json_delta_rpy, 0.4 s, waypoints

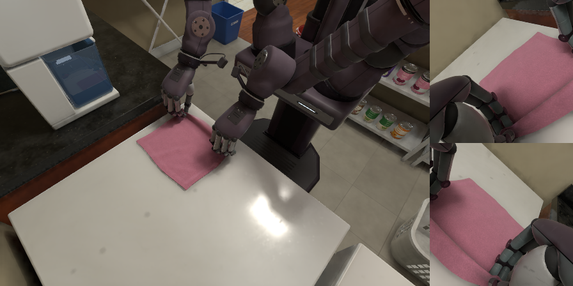R 501 -148 872, 0 0 -100, 99 16 0, 0, tips 14 33 140, 19 47 142, 4 45 140, -13 42 136, -27 44 121. L 495 27 869, 0 0 -100, -100 8 0, 0, tips 17 -38 138, 22 -53 140, 4 -51 140, -12 -46 136, -27 -49 121. Camera 807 264 1408, -44 -39 -81, -70 71 4

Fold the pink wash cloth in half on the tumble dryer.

{"right": {"position": {"x": 31.8, "y": 0.4, "z": 44.9}, "rotation": {"roll": -0.1, "pitch": 0.0, "yaw": 0.0}, "thumb": {"thumb_x": 5.2, "thumb_y": 32.7, "thumb_z": -13.7}, "index": {"index_x": -0.4, "index_y": -20.2, "index_z": -10.1}, "middle": {"middle_x": 0.6, "middle_y": -8.6, "middle_z": -4.2}, "ring": {"ring_x": 0.0, "ring_y": 0.7, "ring_z": 0.0}, "little": {"little_x": 0.0, "little_y": 0.7, "little_z": 0.0}}, "left": {"position": {"x": 31.9, "y": 1.3, "z": 45.7}, "thumb": {"thumb_x": 1.2, "thumb_y": -25.9, "thumb_z": -10.9}, "index": {"index_x": -2.3, "index_y": 19.1, "index_z": -7.9}, "middle": {"middle_x": 0.0, "middle_y": 9.0, "middle_z": -4.0}, "ring": {"ring_x": 0.0, "ring_y": 1.0, "ring_z": 0.0}, "little": {"little_x": 0.0, "little_y": 0.8, "little_z": 0.0}}}
